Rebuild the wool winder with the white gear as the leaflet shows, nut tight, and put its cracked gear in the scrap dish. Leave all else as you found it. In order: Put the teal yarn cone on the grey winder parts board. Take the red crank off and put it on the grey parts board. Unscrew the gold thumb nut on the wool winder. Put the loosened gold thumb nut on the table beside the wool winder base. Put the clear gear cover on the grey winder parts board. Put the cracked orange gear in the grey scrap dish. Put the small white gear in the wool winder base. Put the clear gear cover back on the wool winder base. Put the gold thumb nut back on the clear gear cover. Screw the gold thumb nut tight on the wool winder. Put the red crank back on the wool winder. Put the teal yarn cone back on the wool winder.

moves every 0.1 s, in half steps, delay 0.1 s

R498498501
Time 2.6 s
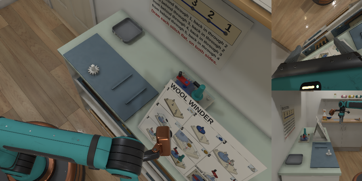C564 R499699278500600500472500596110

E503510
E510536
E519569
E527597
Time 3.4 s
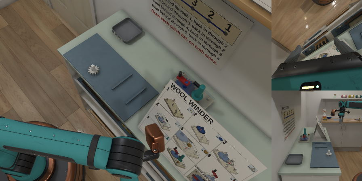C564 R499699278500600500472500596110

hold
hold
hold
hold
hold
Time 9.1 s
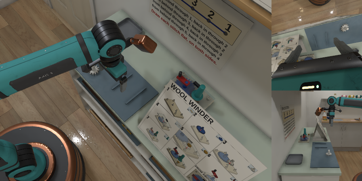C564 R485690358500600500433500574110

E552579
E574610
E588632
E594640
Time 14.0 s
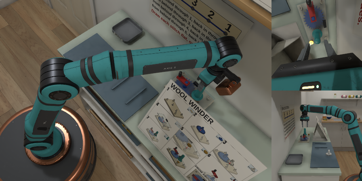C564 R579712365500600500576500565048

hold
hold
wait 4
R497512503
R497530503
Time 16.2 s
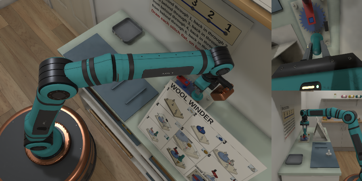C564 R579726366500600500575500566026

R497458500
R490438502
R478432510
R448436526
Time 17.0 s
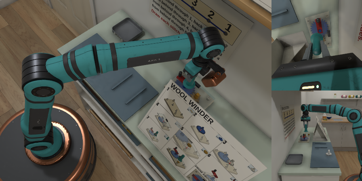C564 R561708376501600500575499566026

R378504563
R379520564
R379524567
R379526567500498500500
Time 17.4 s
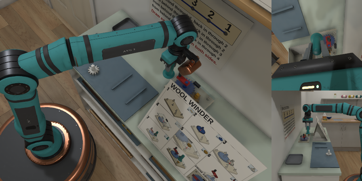C564 R539710387500600500575500566026

R378528566
R379528564
R382530563
R382530563501498501500
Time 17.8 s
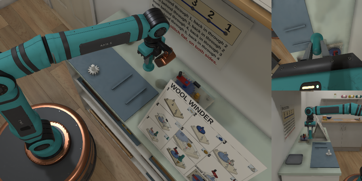C564 R518716399501600500574500567026

R380532564
R377530564
R377528564
R380526563501498501500
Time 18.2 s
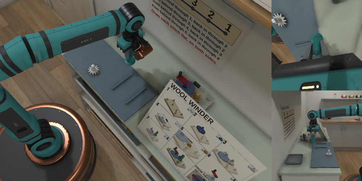C564 R496722411501600500574500568026

R382528563
R381530564
R388532562
R414538548
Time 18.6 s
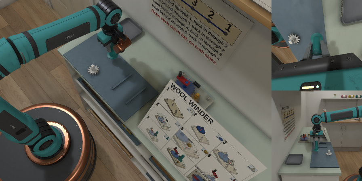C564 R475728423501600500573500568026

R447544530
R476540511
R492530503
R499516499
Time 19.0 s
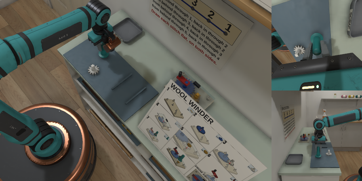C564 R468735427500600500573500568026

hold
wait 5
R498498496
hold
hold
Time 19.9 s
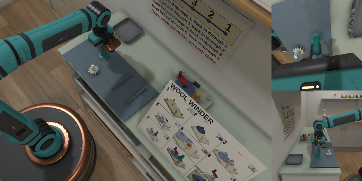C564 R468736426500600500573500568026

hold
R499498499500500500522
hold
R499496499
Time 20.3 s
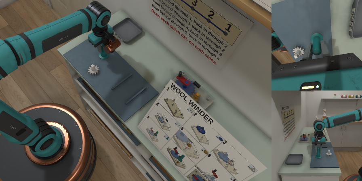C564 R468736426500600500573500568047

hold
hold
hold
R499478499
R497456500
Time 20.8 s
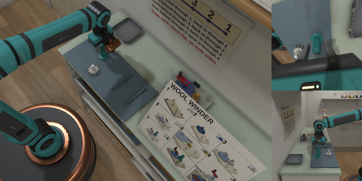C564 R468736426500600500573500568048

R499434499
R500428497500500500494
R512428492
R529436483
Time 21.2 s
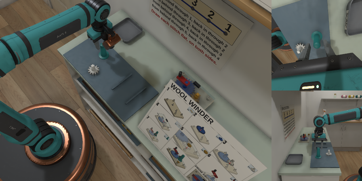C564 R468725426500600500573500568042

R565456468
R599478453
R621494443
R629498437
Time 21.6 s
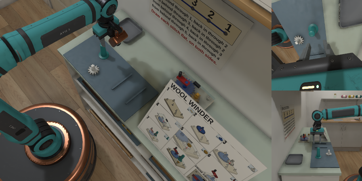C564 R478718422500600500573500568042

R631498436499502499500
R632500435
R632500437
R632500436
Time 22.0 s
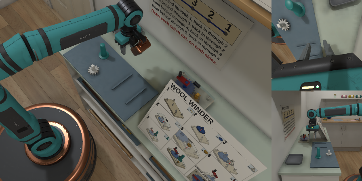C564 R505718409499600500574501568042

R632500436500502497500
R632500436
R632500436499502499500
R631500438499502499500
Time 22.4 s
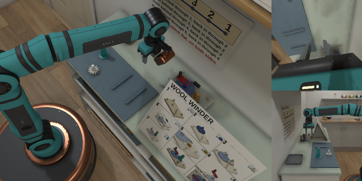C564 R529718398499600501574500567042

R631500438
R630502439
R625512440
R616528445499502499500
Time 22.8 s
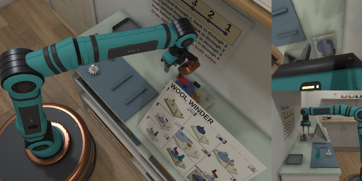C564 R553718387499600500575500566042

R583544458
R548550476
R516536490
hold
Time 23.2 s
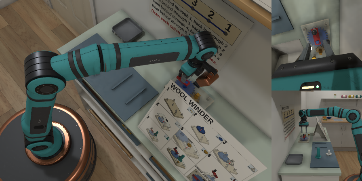C564 R567725381499600500575501566042

hold
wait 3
R499498502
R497498503
hold
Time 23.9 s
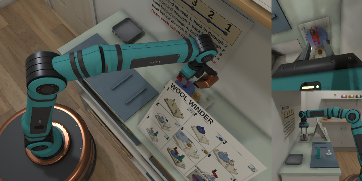C564 R567728380500600500575500566042

R497498500
hold
hold
R500508497
R500518494
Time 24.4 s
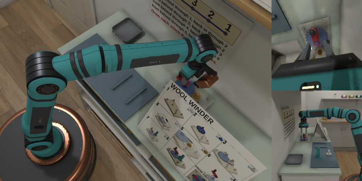C564 R567728381500600500575500566042

R500528494
R498526496
R498518499501500498500
hold
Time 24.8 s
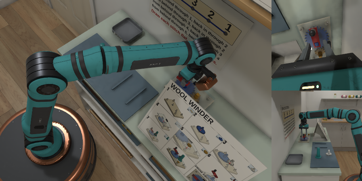C564 R567733380500600500575500566042

hold
R497496500500500500470
hold
hold
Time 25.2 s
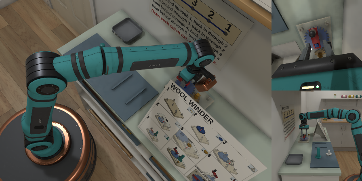C564 R567733380500600500575500566027

hold
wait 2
R495496503
R489496509
R481494518
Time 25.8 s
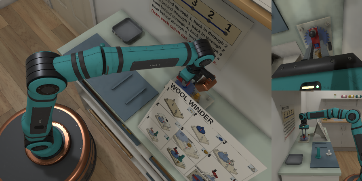C564 R567733380500600500575500566023

R474496527
R462494538
R454496544
R452496546
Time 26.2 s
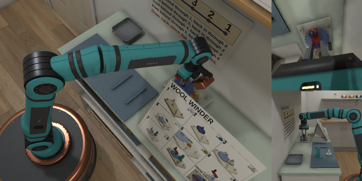C564 R563733384501600499575500566023

R452496546
R454496547
R454496547
R454496547
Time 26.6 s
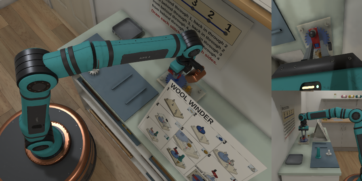C564 R556733391501600499575500566023

R452496546
R452496546
R454496547
R454496547
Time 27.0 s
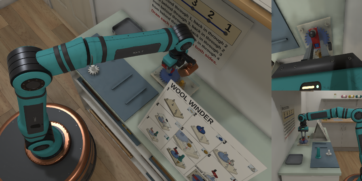C564 R549733398501600499575500566023

R452496546
R452496546
R452494546
R453496544
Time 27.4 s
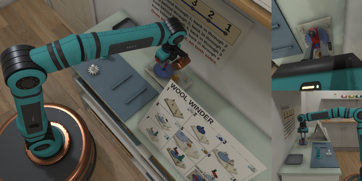C564 R541733406501600499575500566023

R453496544
R453496544
R452496546
R452496546
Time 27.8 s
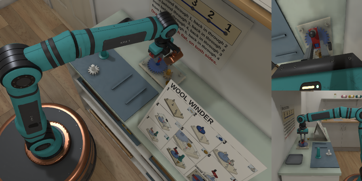C564 R534733413501600499575500566023

R453498544
R458498543
R460498540
R467498532
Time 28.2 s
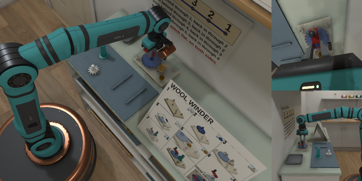C564 R527733420501600499575500566023

R473498524
hold
hold
R495498503
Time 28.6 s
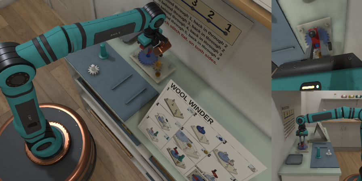C564 R524733423501600499575500566023

R497498503
R499498502
hold
R497498500
hold
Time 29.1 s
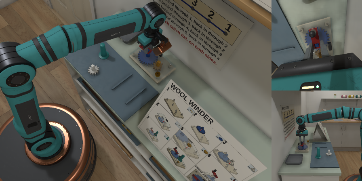C564 R524733423500600500575500566023

R497498500
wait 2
R497480500
R496462499
R482450493
R464456487502498501500
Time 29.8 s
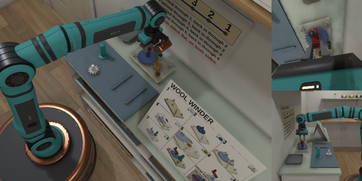C564 R523728423500600500575500566023

R432490475503498503500
R403522465505498504500
R384546459504496504500
R379552459504496504500
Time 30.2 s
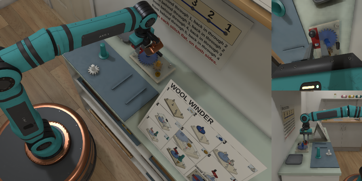C564 R508730418498600502574500567023

R379556461506496505500
R387556464505496507500
R417556472
R451552482
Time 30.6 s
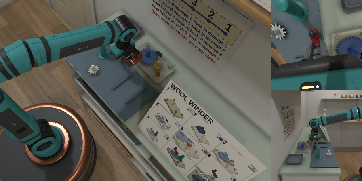C564 R488740411495600505573500569023

R480544492
R493530496
R499514499
R499504499
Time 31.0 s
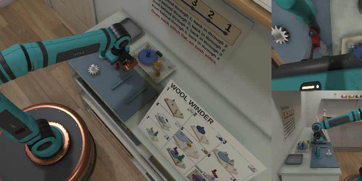C564 R486747411495600505572501569023

hold
hold
R499498499500500500500
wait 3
R499498499500500500519
hold
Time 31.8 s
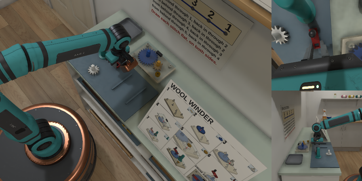C564 R486747411494600505573500569029

R500498500500500497500
hold
hold
R499498499500500500500
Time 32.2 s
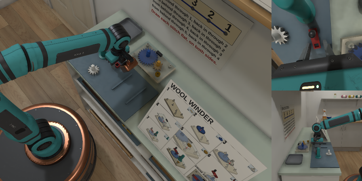C564 R486747411495600505573500569042

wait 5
R500496497
hold
hold
hold
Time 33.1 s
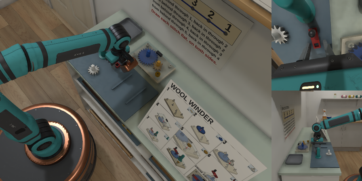C564 R486747411495600505573500569042

R499478499
R503458497500504500503
R524442489500520500500
R552442480497542500495
R590454467494570500500
